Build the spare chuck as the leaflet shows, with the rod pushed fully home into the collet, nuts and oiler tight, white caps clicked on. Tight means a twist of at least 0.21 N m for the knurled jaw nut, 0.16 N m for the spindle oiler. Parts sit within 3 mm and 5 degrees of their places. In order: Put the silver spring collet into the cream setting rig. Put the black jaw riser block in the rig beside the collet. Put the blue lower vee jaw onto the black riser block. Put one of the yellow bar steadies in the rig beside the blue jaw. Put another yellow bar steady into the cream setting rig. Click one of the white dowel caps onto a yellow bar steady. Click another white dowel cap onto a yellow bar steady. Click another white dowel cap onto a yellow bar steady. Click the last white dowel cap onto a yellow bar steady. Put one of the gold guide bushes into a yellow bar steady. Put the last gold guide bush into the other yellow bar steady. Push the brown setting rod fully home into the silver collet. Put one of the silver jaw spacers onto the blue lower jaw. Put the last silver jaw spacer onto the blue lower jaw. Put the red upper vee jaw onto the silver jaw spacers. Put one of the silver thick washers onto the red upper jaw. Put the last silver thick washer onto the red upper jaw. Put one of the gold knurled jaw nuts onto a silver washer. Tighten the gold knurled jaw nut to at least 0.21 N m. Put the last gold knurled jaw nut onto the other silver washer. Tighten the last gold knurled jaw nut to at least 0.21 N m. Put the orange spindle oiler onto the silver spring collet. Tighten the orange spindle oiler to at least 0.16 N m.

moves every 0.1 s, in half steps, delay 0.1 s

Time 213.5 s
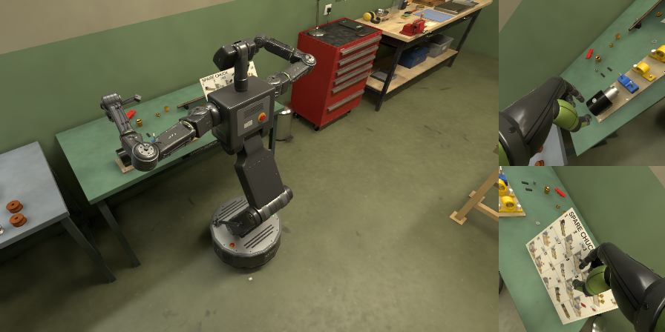C546 R484712660501600500404501527013t515527625i515567625m507544574r490540566l479539560e579687640 L355710510500600501557501418018t515476624i515431626m507456574r490459566l479461559e410684435

B500500566
B500499569
B500499571
B500500573
B500500576
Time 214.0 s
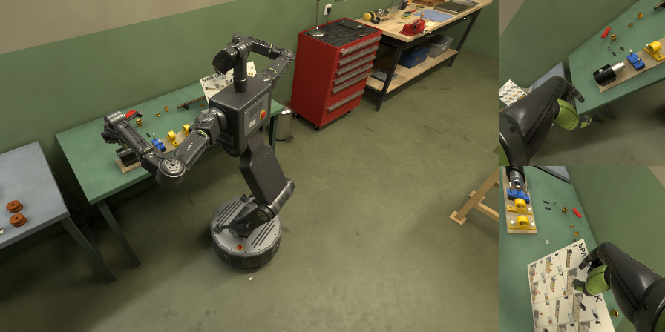C546 R454712653501600500400501503013t515527625i515567625m507544574r490540566l479539560e548687658 L365709477500600500575501434018t515476624i515431626m507456574r490459566l479461559e439684416

B501500578
B501500579
B500500580
B500500582
B500500584
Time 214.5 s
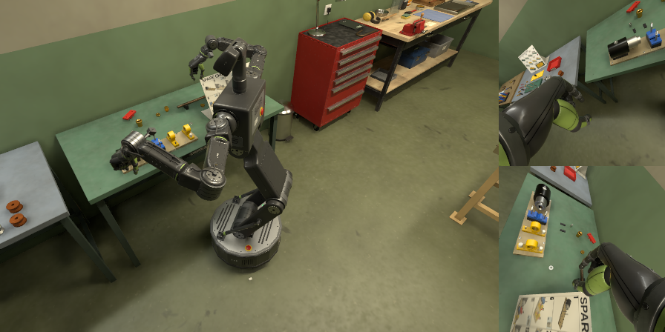C546 R419712635501600501404501473013t515527625i515567625m507544574r490540566l479539560e508687668 L388710439500600500591501459018t515476624i515431626m507456574r490459566l479461559e478684404

B500500585
B500500585
B501500586
B501500586
B500500586
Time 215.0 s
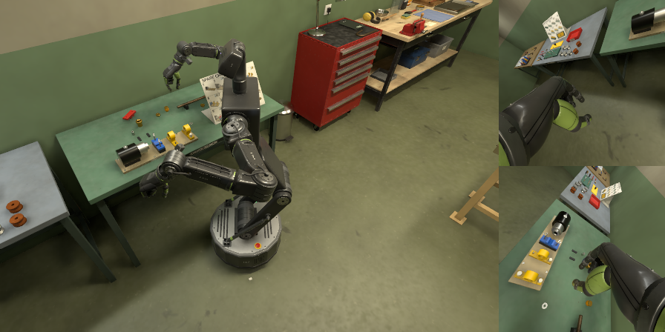C546 R390712604501600501418501443013t515527625i515567625m507544574r490540566l479539560e463687665 L424710409499600500600501491018t515476624i515431626m507456574r490459566l479461559e521684405

B500500586
B500500586
B500500586
B500500585
B500499584
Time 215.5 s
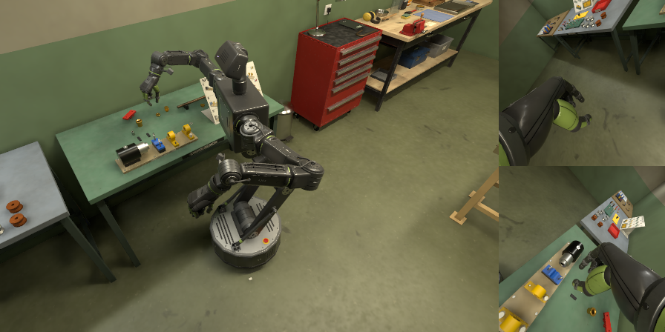C546 R373712566500600501441501419013t515527625i515567625m507544574r490540566l479539560e423687647 L469710392499600500597501524018t515476624i515431626m507456574r490459566l479461559e561684420

B500499582
B501500581
B501500580
B500500578
B500500576
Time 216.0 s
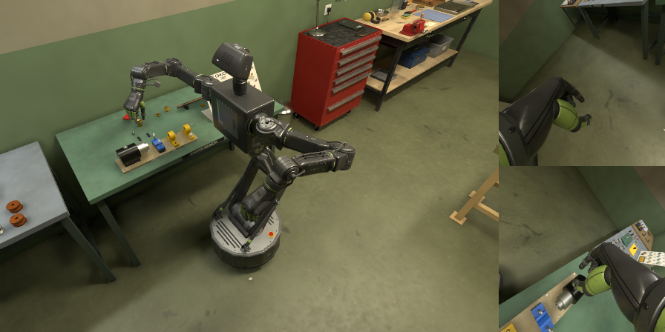C546 R369712523500600501471501404013t515527625i515567625m507544574r490540566l479539560e391687619 L517710391499600500584501555018t515476624i515431626m507456574r490459566l479461559e593684445

B500500574
B500500572
B500500569
B501500566
B501500564
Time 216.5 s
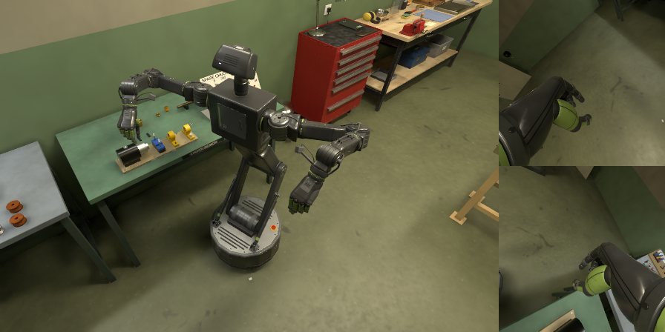C546 R376712493499600501495501400013t515527625i515567625m507544574r490540566l479539560e372687587 L551709401499600500568501574018t515476624i515431626m507456574r490459566l479461559e613684474

B500500561
B500500558
B500500554
B500500551
B500500548
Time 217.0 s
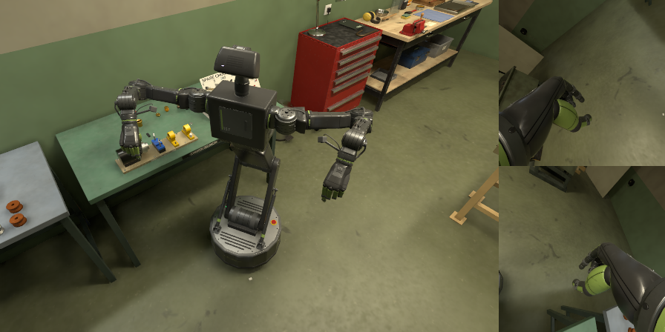C546 R387712468499600501517501401013t515527625i515567625m507544574r490540566l479539560e363687559 L578710416500600499550501587018t515476624i515431626m507456574r490459566l479461559e623684501

B500500544
B500500540
B500500536
B500500532
B500500528
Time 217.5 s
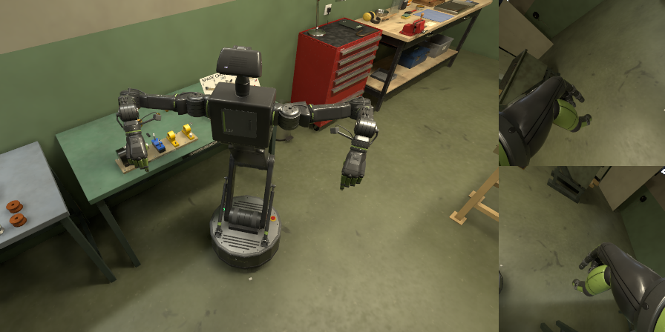C546 R399712451499600501533501405013t515527625i515567625m507544574r490540566l479539560e361687539 L596710430500600499536501593018t515476624i515431626m507456574r490459566l479461559e626684520

B500500525
B500500521
B500500516
B500499512
B500499508
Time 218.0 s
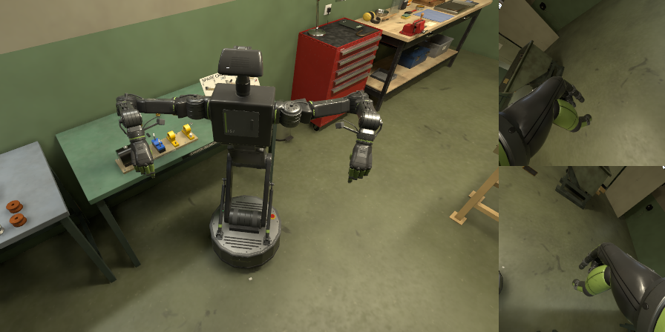C546 R405712445499600501538501408013t515527625i515567625m507544574r490540566l479539560e361687529 L603710437500600499530501595018t515476624i515431626m507456574r490459566l479461559e627684530

hold
hold
hold
hold
B500502500
B499508500
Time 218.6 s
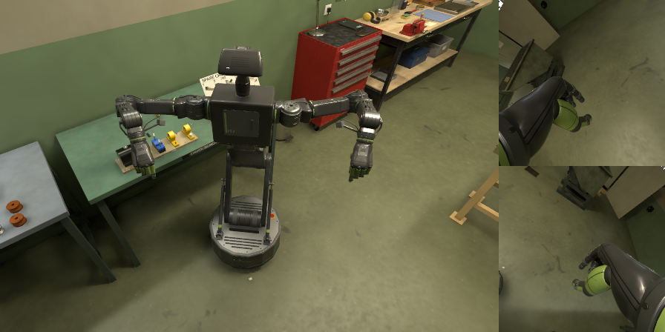C546 R405712445499600501539501408013t515527625i515567625m507544574r490540566l479539560e361687528 L603710438500600499529501596018t515476624i515431626m507456574r490459566l479461559e627684531

B498518500
B496529500
B495538500
B494546500
B493552500
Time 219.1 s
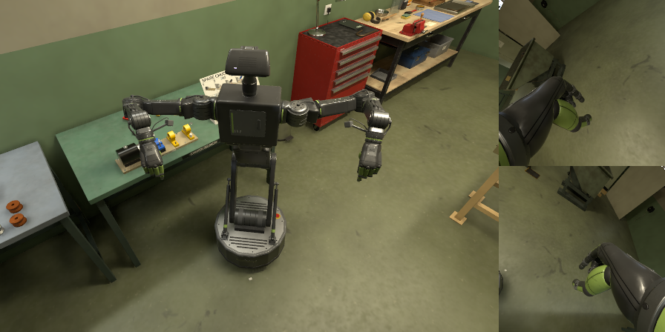C546 R419712445499600501539501408013t515527625i515567625m507544574r490540566l479539560e378687528 L617709438500600500529500596018t515476624i515431626m507456574r490459566l479461559e644684531

B492556500
B492557500
B493557500
B493555500
B494550500
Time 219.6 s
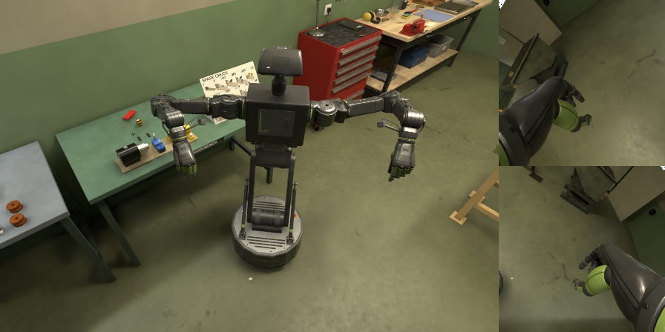C546 R451712445499600501539501408013t515527625i515567625m507544574r490540566l479539560e409687529 L649710438500600499529501596018t515476624i515431626m507456574r490459566l479461559e675684531

B494543500
B495535500
B497525500
B498515500
B500507500
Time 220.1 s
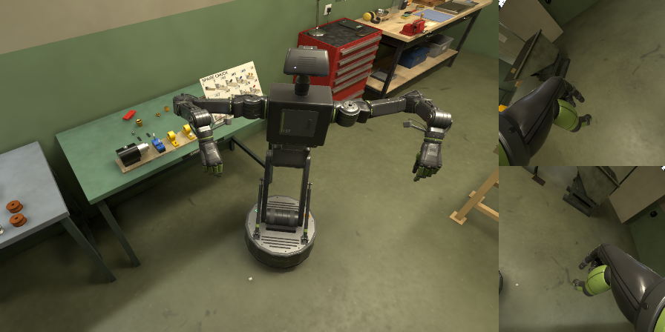C546 R471712445499600501539501408013t515527625i515567625m507544574r490540566l479539560e427688530 L669710438499600499529501596018t515476624i515431626m507456574r490459566l479461559e693684532

B504507500
B510514500
B515524500
B521533500
B525541500
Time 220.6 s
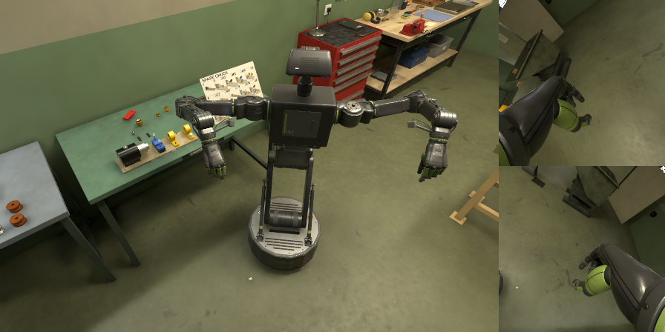C546 R476712440500600500539500408013t515527625i515567625m507544574r490540566l479539560e436687521 L674709433501600499529501596018t515476624i515431626m507456574r490459566l479461559e702684524

B529547500
B532552500
B534554500
B535555500
B535555500
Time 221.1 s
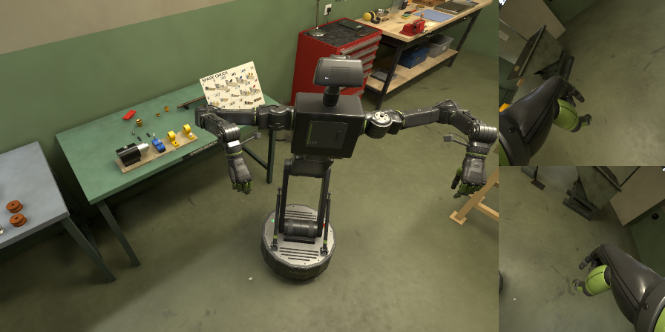C546 R503712419499600501539501408013t515527625i515567625m507544574r490540566l479539560e462687501 L701709412500600499529501596018t515476624i515431626m507456574r490459566l479461559e728684503

B533554500
B531550500
B528545500
B524538500
B519530500
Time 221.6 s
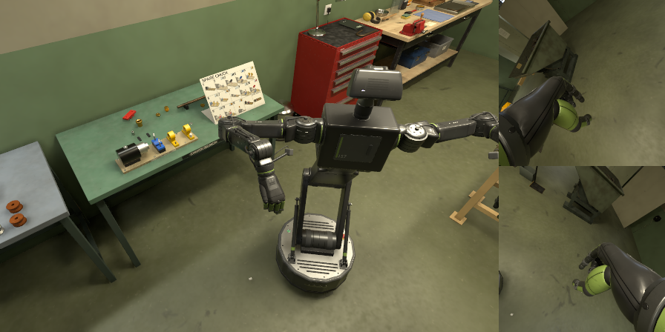C546 R529712398499600501539501408013t515527625i515567625m507544574r490540566l479539560e486688482 L727710391499600500529500596018t515476624i515431626m507456574r490459566l479461559e752684484

B513521500
B507512500
hold
hold
hold
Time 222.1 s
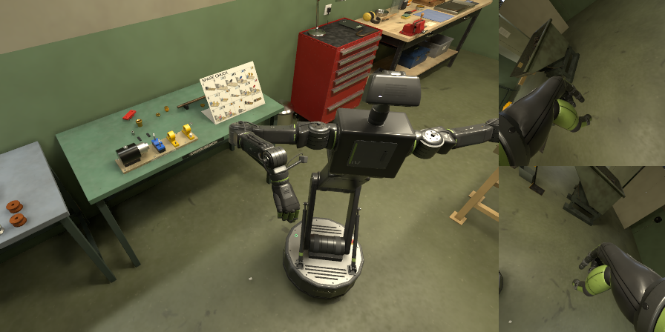C546 R536712393499600501539501408013t515527625i515567625m507544574r490540566l479539560e491688478 L734710386500600500529501596018t515476624i515431626m507456574r490459566l479461559e758684480

hold
hold
hold
hold
hold
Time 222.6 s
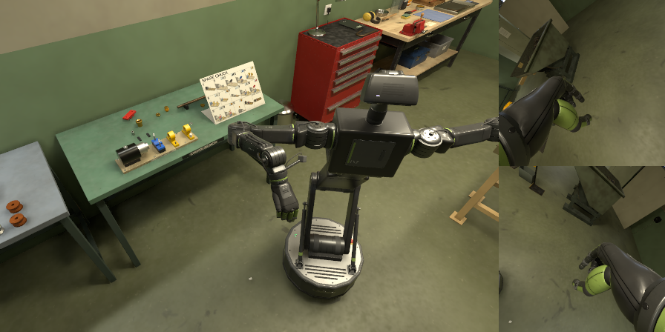C546 R536712393499600501539501408013t515527625i515567625m507544574r490540566l479539560e491687477 L734710386500600500529501596018t515476624i515431626m507456574r490459566l479461559e758684480

hold
hold
R500504500 L500504500
R500510500e500512500 L500510500e500512500
R500516502e500520500 L500516502e500522500
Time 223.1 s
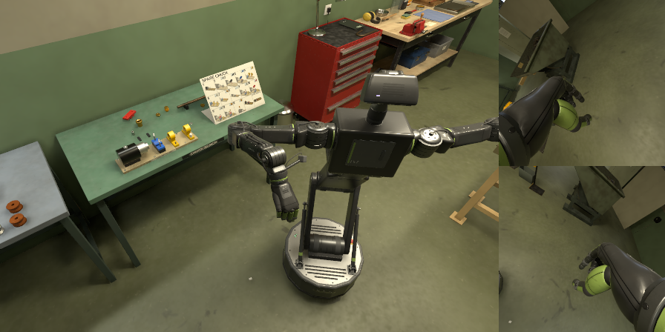C546 R536713393499600501539501408013t515527625i515567625m507544574r490540566l479539560e491688477 L734710386500600499529501596018t515476624i515431626m507456574r490459566l479461559e758684480

R498522502e500526500 L500522502e500528498
R498528502e500530500 L500526502e500530500
R500534500e500538500 L498534500e500536500
R500540500e500542498 L498540500e500542500
R500546500e500544500 L500546500e500544500
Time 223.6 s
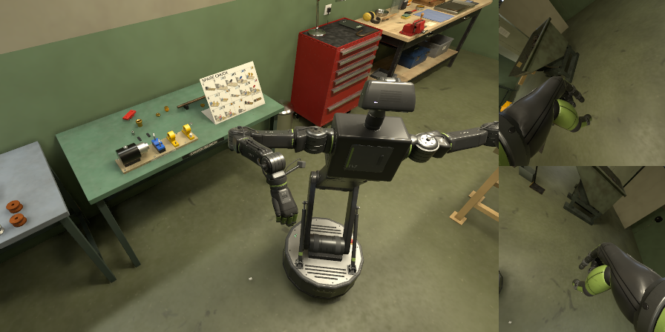C546 R536721393499600501539501408013t515527625i515567625m507544574r490540566l479539560e491698477 L734719386500600499529501596018t515476624i515431626m507456574r490459566l479461559e758694480

R498550500e500544504 L500550500e500542504
R500546500e500542504 L500546500e498540504
R500546500e500544502 L498546502e500542502
R500544500e500544500 L498542502e500544500
R498542500e500542500 L500540500e500542500
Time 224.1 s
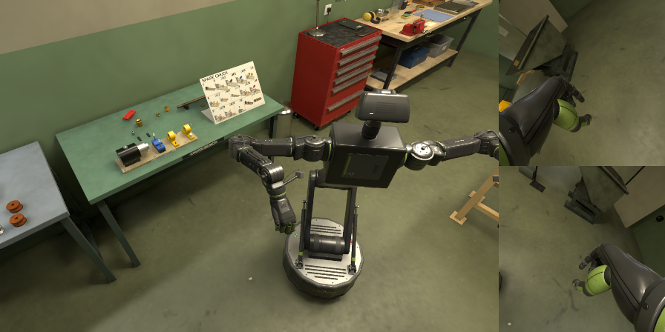C546 R536735393499600501539501408013t515527625i515567625m507544574r490540566l479539560e491710477 L734732386500600499529501596018t515476624i515431626m507456574r490459566l479461559e757706480

R498538500e500540500 L500540498e500540500
R500536500e500540500 L500538498e500540498
R500538500e500542500 L500538500e500542498
R500542500e500544500 L500540500e500544500
R500544500e500546500 L500542500e500546500
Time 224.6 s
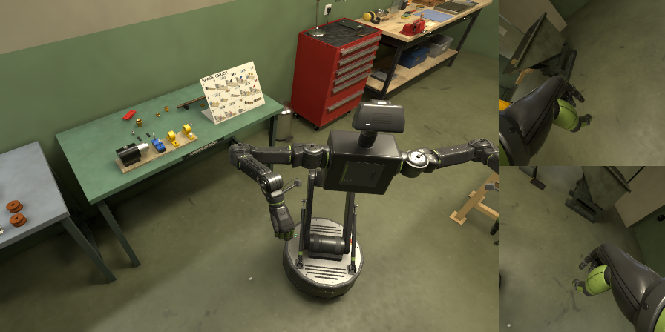C546 R536746393499600501539501408013t515527625i515567625m507544574r490540566l479539560e491721478 L734743386500600499529501596018t515476624i515431626m507456574r490459566l479461559e757717480

R500544500e500544500 L498544500e500546500
R498546498e500544500 L498546500e500544500
R498542498e500542500 L500542498e500542500
R500540500e500542500 L500538498e500540498
R500540500e500542500 L500540498e500542500
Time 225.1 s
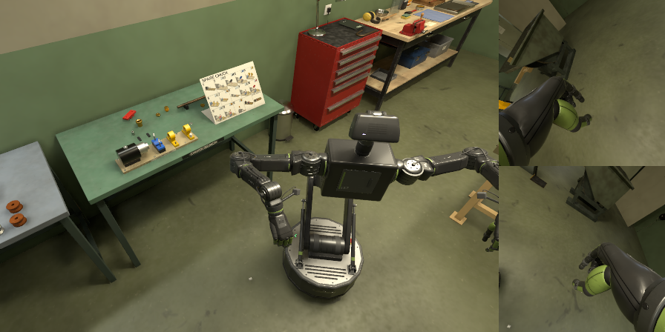C546 R536758393499600501539501408013t515527625i515567625m507544574r490540566l479539560e491733478 L734756386500600499529501596018t515476624i515431626m507456574r490459566l479461559e757729480

R500544498e500544500 L500544500e500544500
R498542498e500544500 L500542500e500544500
R500544498e500544500 L498542500e500544500
R500546500e500544500 L498542498e500542500
R500542500e500542500 L500540498e500542500
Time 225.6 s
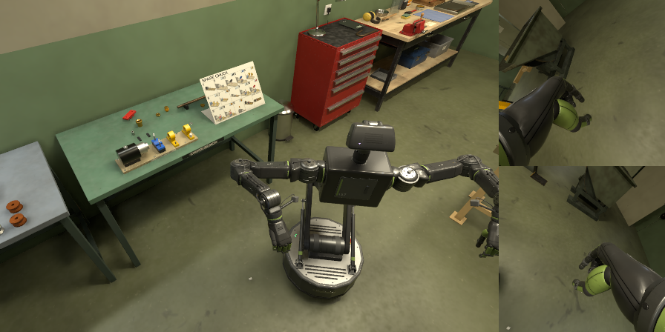C546 R536771393499600501539501408013t515527625i515567625m507544574r490540566l479539560e491745478 L734769386500600499529501596018t515476624i515431626m507456574r490459566l479461559e757741480

R498540498e500542500 L500540498e500542500
R500542498e500542500 L500544498e500544500
R500544498e500544500 L500544500e500544500
R500542498e500544500 L498542500e500544500
R498542498e500544500 L498540498e500542500
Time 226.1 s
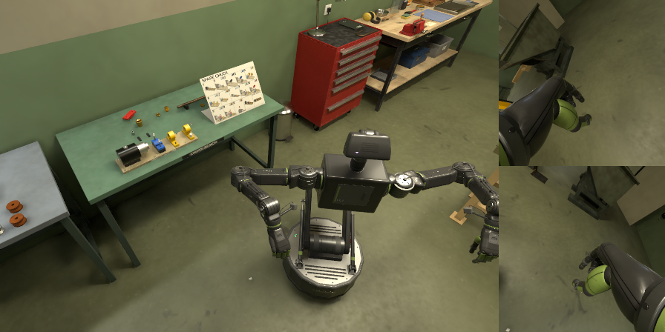C546 R536782393499600501539501408013t515527625i515567625m507544574r490540566l479539560e491757477 L734780387500600499529501596018t515476624i515431626m507456574r490459566l479461559e757753480

R498544498e500544500 L500544498e500544500
R500542500e500544500 L500542498e500544500
R500544500e500544500 L500544498e500544500
R500544498e500544500 L500544498e500544500
R500544498e500544500 L500544498e500546500
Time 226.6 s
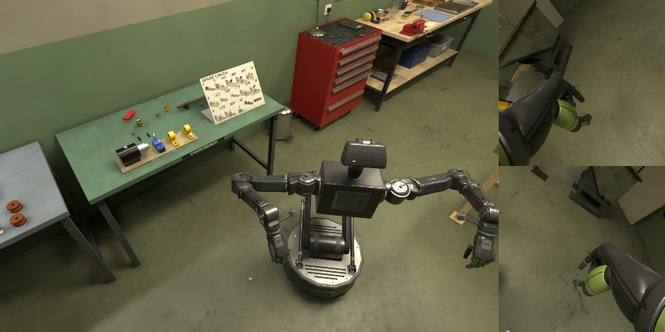C546 R536794393499600501539501408013t515527625i515567625m507544574r490540566l479539560e491769478 L734792386500600499529501596018t515476624i515431626m507456574r490459566l479461559e757765480

R500544498e500544500 L498544498e500546500
R500544498e500546500 L498542498e500546500
R500542498e500546500 L500540498e500546500
R498540498e500544498 L500538500e500546498
R498534498e500542496 L500534500e502546496
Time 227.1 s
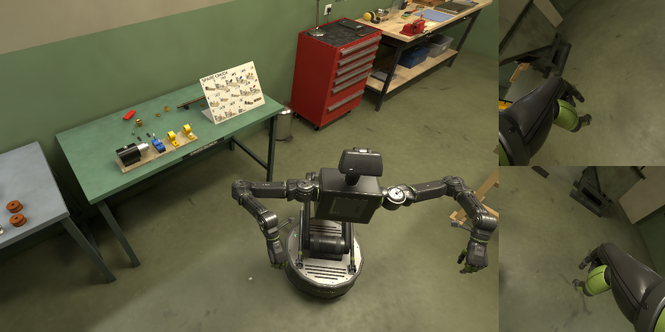C546 R536806393499600501539501408013t515527625i515567625m507544574r490540566l479539560e491782477 L734804386500600499529501596018t515476624i515431626m507456574r490459566l479461559e758778480

R500526498e500534498 L500526498e502534496
R500520498e500522500 L500518496e500520498
R500514498e500512500 L500514498e500512500
R500508498e500506500
hold
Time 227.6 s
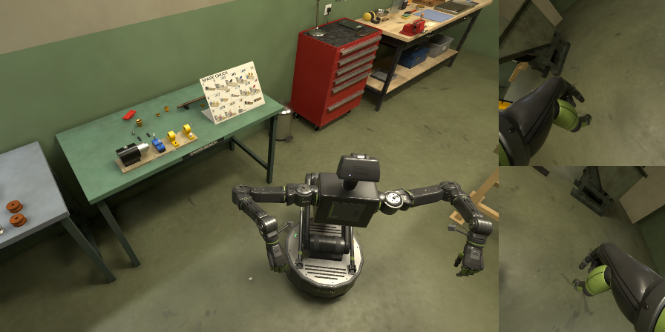C546 R536811393499600500539501408013t515527625i515567625m507544574r490540566l479539560e491787477 L734809386500600499529501596018t515476624i515431626m507456574r490459566l479461559e758784479

hold
hold
R498506500e500506502 L498506498e500504500
R498520500e500520502 L498520498e500518500
R500536498e500534500 L500536498e500532502
R500546498e500540502 L500546498e498538504
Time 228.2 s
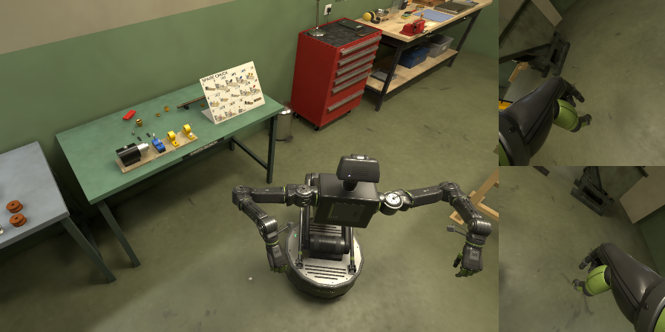C546 R536816393499600501539501408013t515527625i515567625m507544574r490540566l479539560e491791477 L734814386500600499529501596018t515476624i515431626m507456574r490459566l479461559e758787480

R500548498e500540504 L500548498e498540504
R500544498e500542502 L500544498e500542502
R500540498e500542500 L500540498e500544500
R500534498e500542496 L500532498e502544496
R500518498e500528496 L498516498e502530496
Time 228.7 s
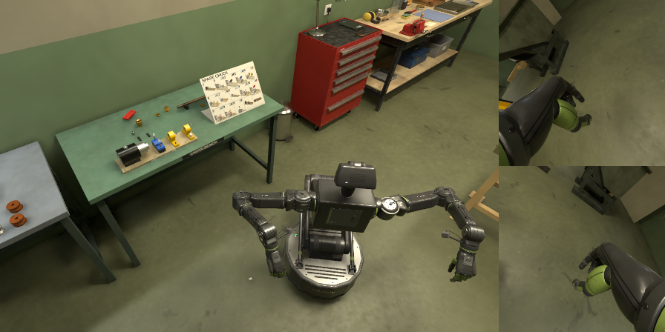C546 R536827393499600501539501408013t515527625i515567625m507544574r490540566l479539560e491803477 L734825386500600499529501596018t515476624i515431626m507456574r490459566l479461559e758799480

hold
hold
hold
L500502500
hold
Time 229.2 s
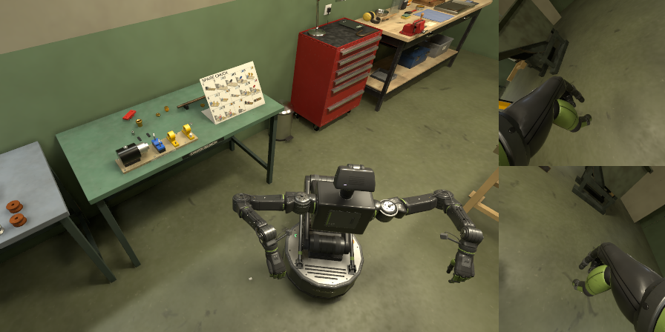C546 R536828393499600501539501408013t515527625i515567625m507544574r490540566l479539560e491804477 L734826386500600499529501596018t515476624i515431626m507456574r490459566l479461559e758800479

hold
R496504496502502500500
R493512493504506500500
R491520491506510499500
R488528487506512499500
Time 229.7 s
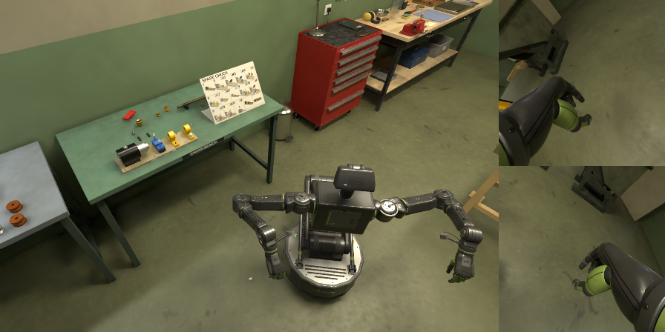C546 R535830393499600502536503407013t515527625i515567625m507544574r490540566l479539560e491804476 L734826387500600499529501596018t515476624i515431626m507456574r490459566l479461559e758800480

R484536484508514501500
R482542482510518501500
R480550482512522501500
R476560483512526501500e502516484
R474568483512528503500e504524481
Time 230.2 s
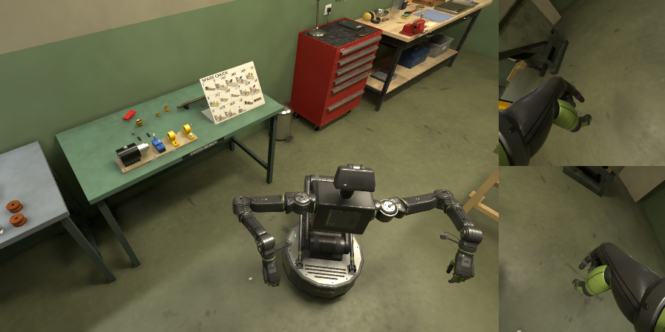C546 R530842389500599512520512403013t515527625i515567625m507544574r490540566l479539560e492806472 L734826387500600499529501596018t515476624i515431626m507456574r490459566l479461559e758801479

R472576485515530504500
R470584487515532504500
R469592492515534504500e504528483 L500500498
R468600500515534506500e504534485
R466608506515536508500e505534487
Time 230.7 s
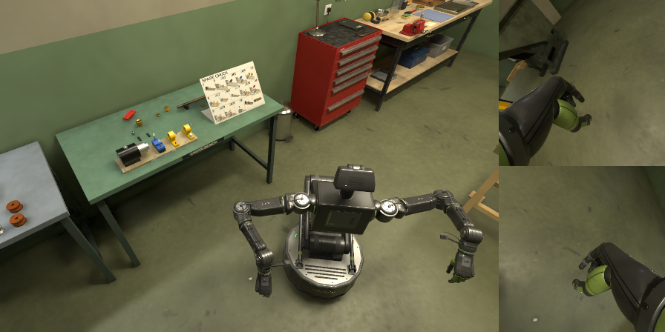C546 R522864387503597525490526404013t515527625i515567625m507544574r490540566l479539560e493814467 L734826386500600499529501596018t515476624i515431626m507456574r490459566l479461559e758800480

R465612512513536511500e507542489
R466616522512536513500e507544495
R468620532512536513500e510548497
R467622540512536515500e510548501
R468622550508536517500e511550509
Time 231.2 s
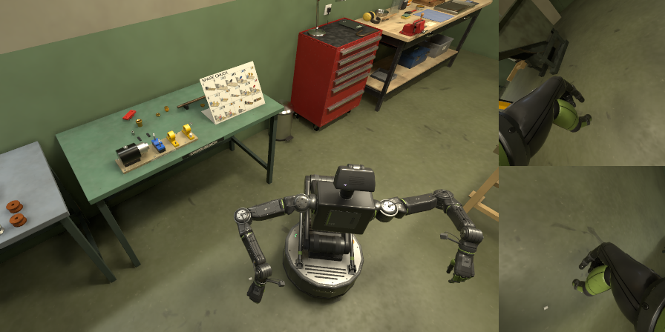C546 R513896393504593536455534417013t515527625i515567625m507544574r490540566l479539560e495826465 L734826386500600499529501596018t515476624i515431626m507456574r490459566l479461559e758800480

R470618554504534518500e514552512
R472616554500534516500e516556516
R474612551494532517500e518556520
R478608549488530516500e521558526
R479602547484528514500e526558529
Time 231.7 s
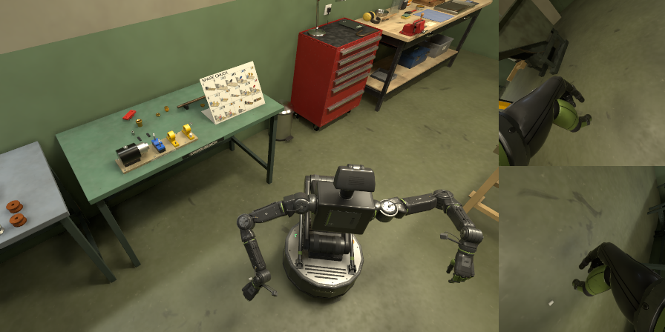C546 R505928408501593535427525437013t515527625i515567625m507544574r490540566l479539560e500841470 L734826386500600499529501596018t515476624i515431626m507456574r490459566l479461559e758800479

R484598548479526513500e528558535
R488592550477524511500e531554541
R492588555477522509500e531550545
R495580561479518507500e532544547
R498572569480516504500e532538551
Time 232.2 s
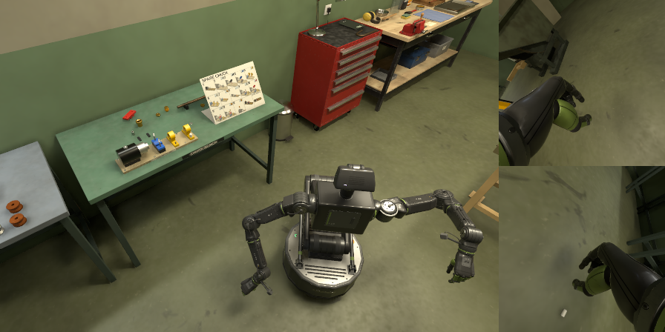C546 R501954422499599517412507453013t515527625i515567625m507544574r490540566l479539560e508855482 L734826386500600499529501596018t515476624i515431626m507456574r490459566l479461559e758800479

R501566574482514502500e532532553
R503560578486512502500e530528551
R505550578490512501500e530522547
R507542576492510499500e528516545
R506536572494508499500
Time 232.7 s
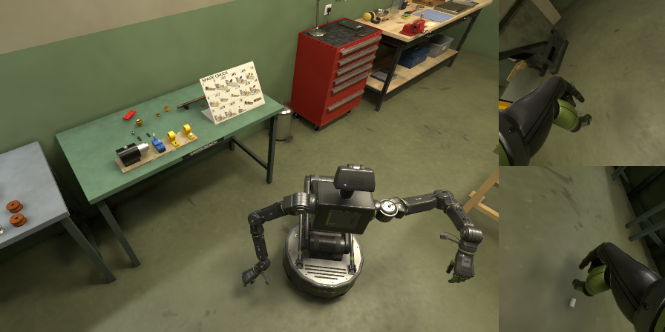C546 R502970442499600504407500463013t515527625i515567625m507544574r490540566l479539560e516862495 L734826386500600499529501596018t515476624i515431626m507456574r490459566l479461559e758800479

R506530566496506498500
R507522558498506498500
R505516546498504500500
R504512534498502500500
R503506522
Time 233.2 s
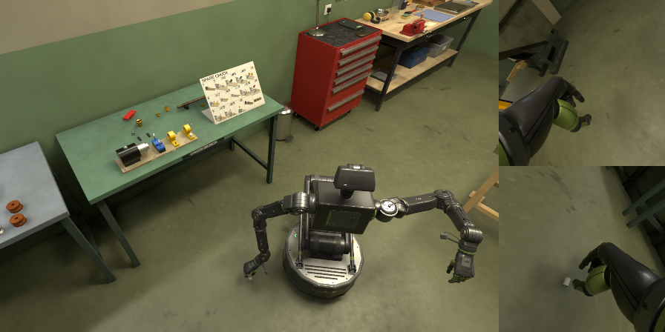C546 R504977457500600500405500468013t515527625i515567625m507544574r490540566l479539560e520863502 L734826386500600499529501596018t515476624i515431626m507456574r490459566l479461559e758800479

hold
R500500500
hold
R500500500
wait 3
R500500498
hold
R500500498
hold
hold
R500522496500494500500t500492500i500508500
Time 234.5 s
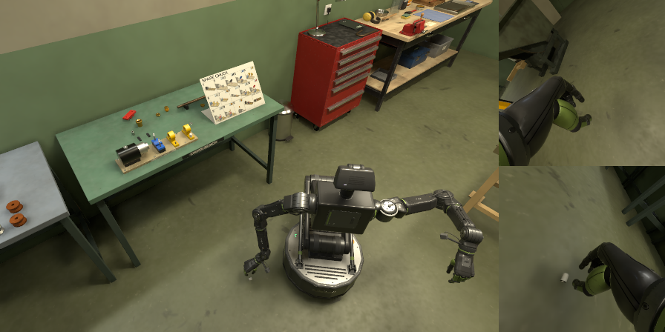C546 R504978459500600500405500468013t515527625i515567625m507544574r490540566l479539560e521864502 L734826386500600499529501596018t515476624i515431626m507456574r490459566l479461559e758800479

R499544492500488500500
R501548492502488498500
R502542496502492498500
R502538498500496500500
R500532500
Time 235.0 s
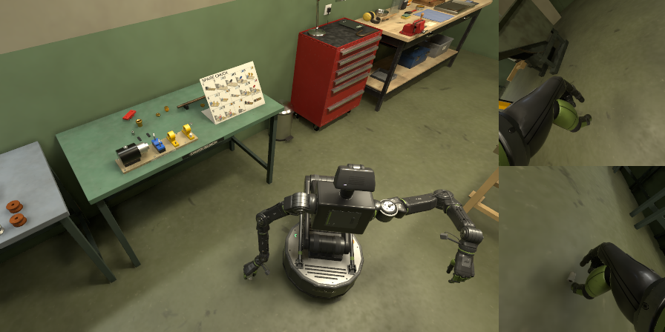C546 R504990458501600500408501461025t515519625i515575625m507544574r490540566l479539560e529872496 L734826386500600499529501596018t515476624i515431626m507456574r490459566l479461559e758800479

R500518500
hold
R500500500
hold
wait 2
R500502500500498500500
